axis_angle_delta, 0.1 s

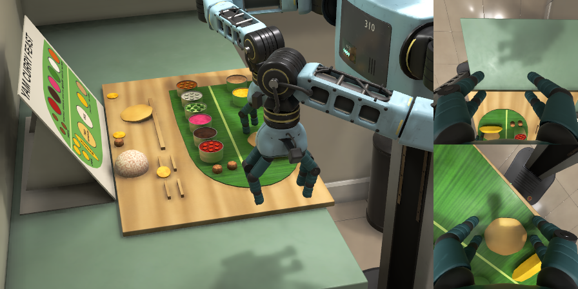R 309 -57 33, -10 -7 -99, -57 82 0, 85, tips 19 -51 131, 19 50 131, -19 50 131, -19 -51 131. L 449 290 129, 0 0 -100, 99 -17 0, 69, tips 18 43 131, 19 -43 131, -19 -43 131, -19 42 131. Base. Camera 911 1238 843, -29 -81 -51, -93 36 -3

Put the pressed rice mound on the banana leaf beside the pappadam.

right position: 0.4 0.0 2.4; gripper: 8.8; thumb: 0.0 -0.1 0.1; index: 0.0 0.2 0.0; middle: 0.0 0.3 0.0; ring: 0.0 -0.1 0.0
left position: 0.0 0.0 0.0; rotation: 1.00 -0.06 0.02 0.1; gripper: 7.0; thumb: 0.0 0.0 0.0; index: 0.0 0.0 0.0; middle: 0.0 0.0 0.0; ring: 0.0 0.1 0.0
base: 0.0 0.0 0.0
